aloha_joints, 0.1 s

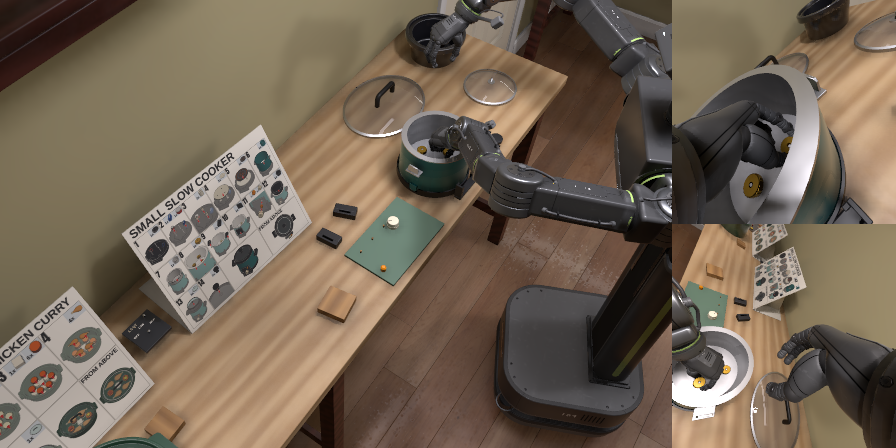R joints 114 52 -92 94 97 -70 15, 563 -199 320, -1 0 -100, 87 49 0, 35, tips 13 15 104, 20 63 105, 5 63 105, -8 34 55, -18 33 50. L joints 97 6 -114 85 77 -34 54, 515 -137 69, -14 -13 -98, -76 65 2, 4, tips 1 -28 104, 26 -52 106, 6 -38 58, -8 -34 53, -18 -34 47. Torso joints 734. Base. Camera 569 1144 1399, 12 -59 -80, -98 -19 0
[1.693, 0.106, -1.990, 1.490, 1.339, -0.595, 0.942, 0.05, 0.001, -0.028, 0.104, 0.026, -0.052, 0.106, 0.006, -0.038, 0.058, -0.008, -0.034, 0.053, -0.018, -0.034, 0.047, 1.993, 0.900, -1.599, 1.642, 1.699, -1.228, 0.270, 0.44, 0.013, 0.015, 0.104, 0.020, 0.063, 0.105, 0.005, 0.063, 0.105, -0.008, 0.034, 0.055, -0.018, 0.033, 0.050, 0.734, 0.000, 0.000, 0.000]

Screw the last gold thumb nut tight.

[1.692, 0.108, -1.989, 1.491, 1.337, -0.592, 0.942, 0.09, -0.003, -0.024, 0.104, 0.029, -0.053, 0.105, 0.006, -0.038, 0.058, -0.008, -0.034, 0.052, -0.018, -0.034, 0.047, 1.993, 0.900, -1.599, 1.643, 1.699, -1.228, 0.271, 0.44, 0.013, 0.015, 0.104, 0.020, 0.063, 0.105, 0.005, 0.063, 0.105, -0.009, 0.034, 0.055, -0.018, 0.033, 0.050, 0.734, 0.000, 0.000, 0.000]
